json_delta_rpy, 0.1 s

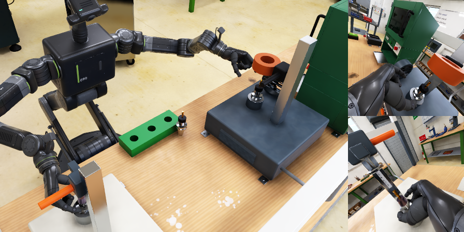R 718 -383 153, 74 52 -44, 57 -82 0, 28, tips 15 16 125, 16 75 126, 6 43 74, -10 40 66, -21 39 59. L 653 446 225, 86 -26 -44, -30 -95 -2, 45, tips 16 -5 125, 15 -88 126, 7 -43 74, -10 -40 66, -21 -39 59. Camera 1233 -538 962, -52 51 -68, 66 75 6

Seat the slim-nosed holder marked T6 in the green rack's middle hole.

{"right": {"grip": 0.22, "thumb": {"thumb_x": -0.3, "thumb_y": 1.5, "thumb_z": -0.1}, "index": {"index_x": -0.4, "index_y": -0.9, "index_z": -0.1}}}
